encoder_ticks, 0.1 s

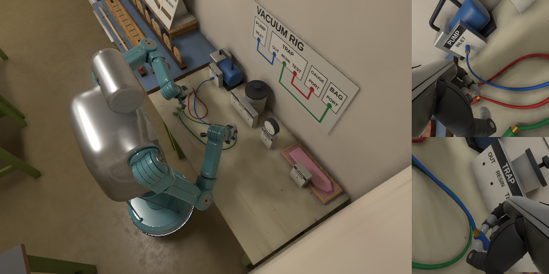R joints 28 20 -27 122 17 -91 2, 479 -144 45, 10 -16 -98, 85 52 0, 4, tips 18 33 106, 18 59 108, 6 44 65. L joints 82 37 -96 134 41 -115 112, 393 180 64, -7 18 -98, -92 -39 0, 14, tips 17 -26 107, 17 -68 108, 6 -43 74. Torso joints 276. Base. Camera 114 -662 1179, 20 46 -87, 87 -50 -6
2366,2272,1739,3442,2243,1009,2076,4,18,33,106,18,59,108,6,44,65,2977,2466,960,3578,2509,739,3319,14,17,-26,107,17,-68,108,6,-43,74,276,0,0,2048

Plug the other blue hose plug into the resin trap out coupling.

2389,2274,1728,3423,2288,1026,2028,0,18,34,105,18,55,106,6,44,65,2977,2466,960,3578,2509,739,3319,14,17,-26,107,17,-67,108,6,-43,74,276,0,0,2048
